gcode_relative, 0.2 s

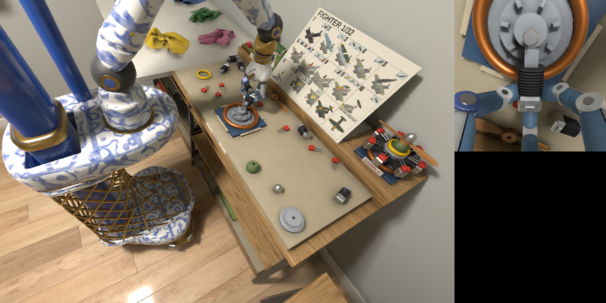R 502 -80 927, 0 0 -100, 7 100 0, 21, tips 0 -20 146, 16 10 146, -13 7 144. Base. Camera 52 -597 1451, 35 49 -80, 88 -47 10

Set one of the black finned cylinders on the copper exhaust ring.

G91 G1 X1.7 Y0.4 Z-0.5 A-0.5 B0.8 C0.7 S6.1
M100 (index) 0.2 -1.0 -0.9
